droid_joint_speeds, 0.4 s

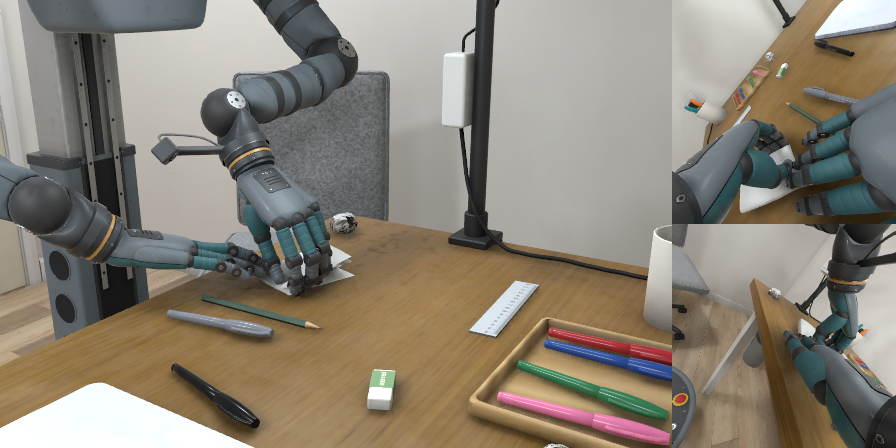R joints -28 41 -18 105 -96 30 104, 248 -129 714, 14 23 -96, 50 83 26, 31, tips 55 104 74, 27 144 97, 3 155 98, -17 144 98, -40 123 85. L joints 40 14 -95 100 -1 -80 80, 342 -54 753, 5 6 -100, -96 27 -3, 24, tips 17 -45 122, 22 -84 125, 5 -84 126, -12 -85 122, -28 -87 110. Torso joints 754. Camera 868 -703 1085, -54 79 -30, 83 56 -2

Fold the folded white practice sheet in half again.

[-0.22, -0.15, 0.05, 0.12, -0.40, -0.26, 0.36, 0.67, 0.000, 0.000, 0.000, 0.000, 0.000, 0.000, 0.004, -0.003, 0.010, -0.002, 0.001, -0.004, 0.000, 0.000, 0.000, 0.00, 0.00, 0.00, 0.00, 0.00, 0.00, 0.00, 0.76, 0.000, 0.000, 0.000, 0.000, 0.000, 0.000, 0.000, 0.000, 0.000, 0.000, 0.000, 0.000, 0.000, 0.000, 0.000, 0.000]
